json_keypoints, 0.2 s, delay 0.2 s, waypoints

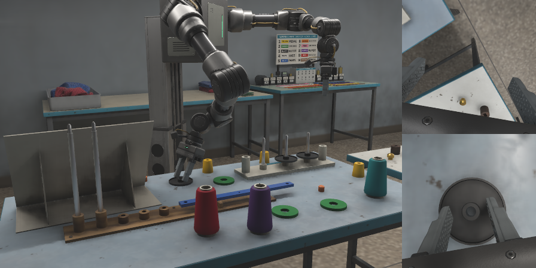R 108 -362 24, -25 -38 -89, -83 55 0, 45. L 573 263 273, 0 0 -100, 0 100 0, 110. Camera 649 -1589 485, -34 91 -22, 94 35 -2
{"right": {"points": [138.2, -316.7, 130.5, 135.2, -380.3, 23.7, 80.7, -344.0, 23.6]}, "left": {"points": [573.1, 262.9, 393.2, 573.0, 327.9, 273.2, 573.1, 197.9, 273.1]}}

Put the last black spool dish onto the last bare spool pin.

{"right": {"points": [138.4, -316.6, 131.2, 129.8, -376.5, 24.4, 86.6, -347.8, 24.3]}, "left": {"points": [572.9, 263.3, 393.2, 572.5, 328.3, 273.2, 573.2, 198.3, 273.2]}}
